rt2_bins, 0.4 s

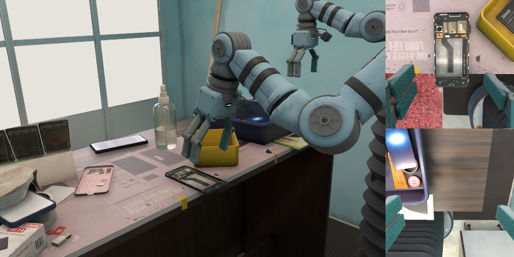R 553 -212 936, 0 0 -100, 0 -100 0, 120. L 451 369 848, 26 6 -97, 0 -100 -6, 94. Camera -60 879 1120, 71 -65 -29, -68 -73 -4

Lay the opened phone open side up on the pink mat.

0 128 128 128 128 128 128 0 128 130 107 123 142 127 70
